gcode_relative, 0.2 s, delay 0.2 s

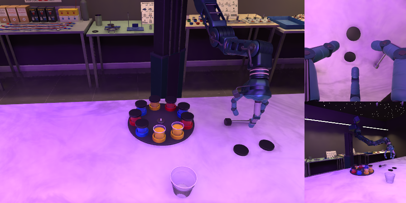R 609 -335 172, 0 0 -100, -64 77 0, 72, tips 0 -44 152, 38 22 152, -38 22 152. Base. Camera 855 -1058 671, -62 57 -54, 68 73 0

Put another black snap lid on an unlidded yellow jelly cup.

G91 G1 X0.3 Y0.1 Z0.0 A0.0 B0.0 C0.0 S72.2
